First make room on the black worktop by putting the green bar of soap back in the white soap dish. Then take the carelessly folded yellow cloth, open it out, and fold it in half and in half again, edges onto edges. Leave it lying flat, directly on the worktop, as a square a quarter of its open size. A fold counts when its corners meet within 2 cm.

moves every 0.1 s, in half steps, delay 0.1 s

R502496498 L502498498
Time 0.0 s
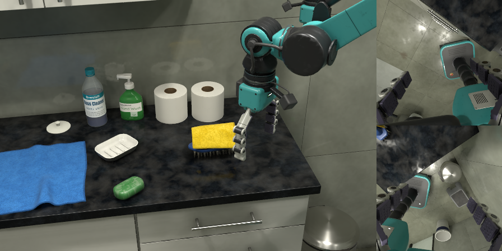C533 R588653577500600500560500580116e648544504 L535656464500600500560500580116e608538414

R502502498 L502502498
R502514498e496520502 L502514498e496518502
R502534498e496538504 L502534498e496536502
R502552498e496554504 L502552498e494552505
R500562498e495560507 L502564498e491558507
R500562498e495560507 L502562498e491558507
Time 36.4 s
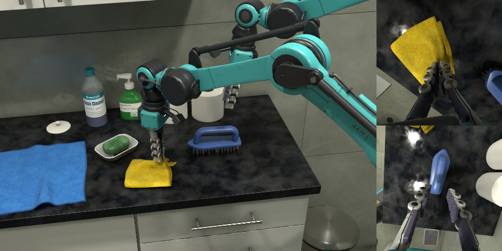C533 R526671544479598498491500600036e627571501 L475701519500600500538500592003e554603456

L504522502502472500500
L504524502500470500537
L504518502500478500500
hold
L504502500500494500500
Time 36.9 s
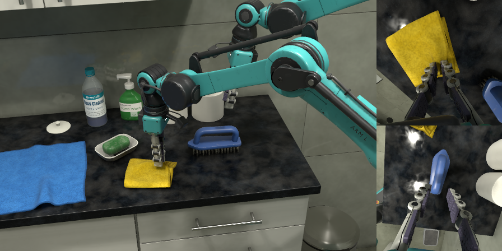C533 R526671544479598498491500600036e627571501 L475706519500600500523500597031e553605457

hold
hold
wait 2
L502494500500498500492
L505480506500490500500
L509466511500482500485
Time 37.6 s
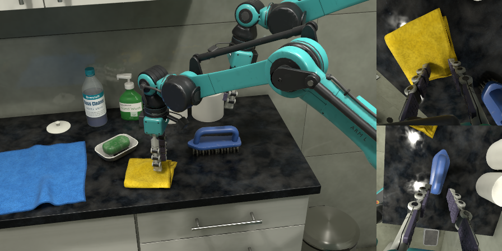C533 R526671544479598498491500600036e627571501 L476706519500600500521500598040e553605457

L514454515500474500500
L516452514500472500500
L513462511500478500500
hold
L504488502
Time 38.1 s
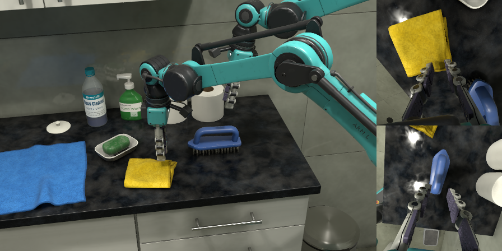C533 R526671544479598498491500600036e627571501 L478699522500600500506500600025e556602457

hold
hold
hold
L500498500504486500500
L498500500508468499500
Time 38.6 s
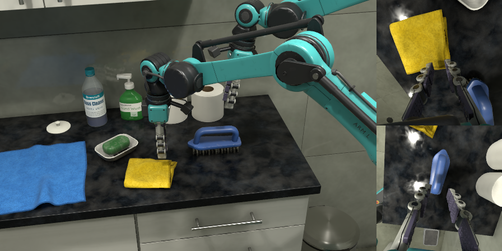C533 R526671544479598498491500600036e627571501 L478698522501600500503500600025e556602457

L496502498517436494500
L492504499523410491500
L490506499528388485500
L490508501532376478500
L488508501531370472500
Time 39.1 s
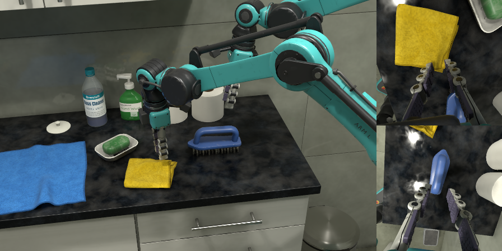C533 R526671544479598498491500600036e627571501 L476700522502599516449488585025e554599453

L490508501532370466500
L490512499530378462500
L490518499528392463500
L492528499521418469500
L496538500514444478500
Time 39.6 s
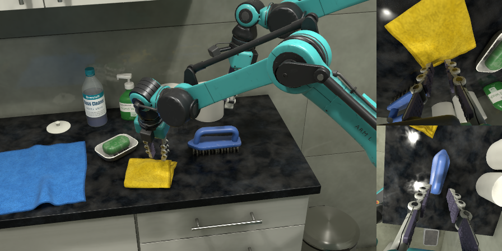C533 R526671544479598498491500600036e627571501 L474703522503593537402495521025e552599448

L498538500507468489500
L502532500
L502520500502494498500
hold
hold
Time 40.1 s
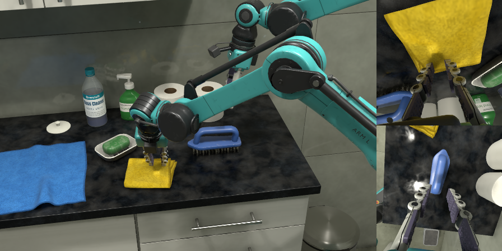C533 R526671544479598498491500600036e627571501 L473708522502591541400499507025e550601448

hold
L498506500498502500490
L494508501498502500490
L490508501498502500490
L488508501500500500492
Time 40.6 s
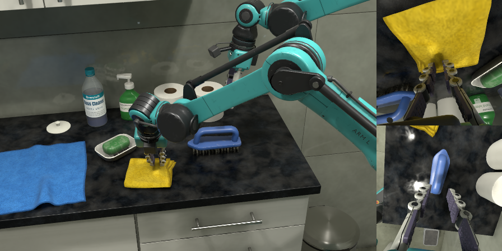C533 R526671544479598498491500600036e627571501 L473709522503591541400500507016e549602448

L486508502500500500492
L488508501500500500495
hold
hold
hold
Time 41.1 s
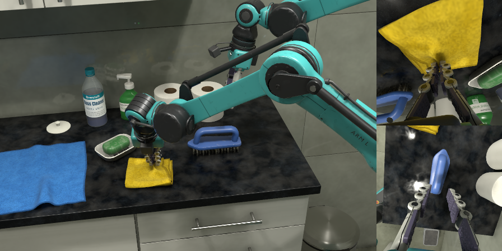C533 R526671544479598498491500600036e627571501 L471709523503591541400500507004e548603448

L500496496496502504500
L499482492493504509490
L500458484488506515500
L501430476484508520500
L501400470483516526500
L496380466483524528500
